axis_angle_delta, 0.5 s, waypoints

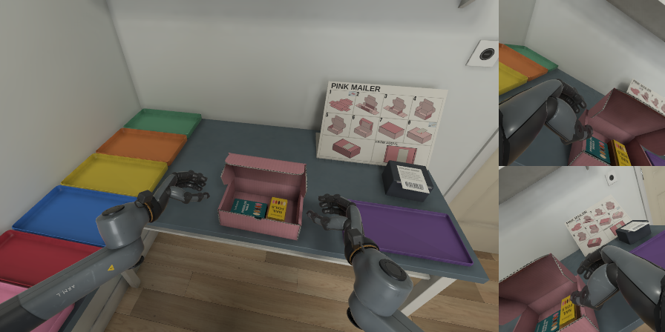R 536 -104 925, 56 74 -37, 81 -59 5, 36, tips 17 20 124, 26 73 124, 6 73 124, -15 73 121. L 560 209 924, 41 -83 -37, -90 -42 -5, 36, tips 17 -21 123, 26 -73 125, 6 -73 125, -15 -73 121. Base. Head 9 41. Camera 133 13 1402, 74 11 -66, 15 -99 0

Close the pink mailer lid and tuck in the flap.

right position: 5.2 -1.4 1.8; rotation: -0.11 -0.13 0.98 32.4; thumb: 0.0 0.0 0.0; index: 0.0 0.0 0.0; ring: 0.0 0.0 0.0
left position: 4.9 -0.2 1.9; rotation: 0.10 -0.16 -0.98 30.9; thumb: 0.0 0.0 0.0; index: 0.0 0.0 0.0; middle: 0.0 0.0 0.0; ring: 0.0 0.0 0.0
base: 0.0 0.0 0.0
